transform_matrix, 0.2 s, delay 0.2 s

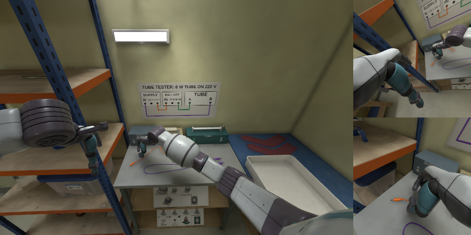R 832 -75 74, -6 40 -91, 100 -1 -7, 11, tips 24 36 133, 26 81 135, 8 54 93. L 594 93 363, 0 0 -100, -100 0 0, 119, tips 21 14 152, 30 -130 154, 6 -130 154. Base. Head -25 31. Camera 146 -37 742, 78 -36 -51, -42 -91 0
right matrix: 0.037 0.998 -0.059 0.832 0.914 -0.010 0.405 -0.075 0.403 -0.069 -0.913 0.074; gripper: 0.011; thumb: 0.024 0.036 0.133; index: 0.026 0.081 0.135; middle: 0.008 0.054 0.093
left matrix: 0.000 -1.000 0.000 0.594 -1.000 0.000 0.001 0.093 -0.001 0.000 -1.000 0.363; gripper: 0.119; thumb: 0.021 0.014 0.152; index: 0.030 -0.130 0.154; middle: 0.006 -0.130 0.154
base: 0.000 0.000 0.000
head: -0.429 0.541

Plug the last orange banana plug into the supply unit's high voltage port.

right matrix: -0.239 0.963 -0.127 0.832 0.876 0.270 0.400 -0.048 0.419 -0.016 -0.908 0.056; thumb: 0.024 0.035 0.133; index: 0.026 0.081 0.136
left matrix: 0.000 -1.000 0.000 0.594 -1.000 0.000 0.000 0.093 0.000 0.000 -1.000 0.362
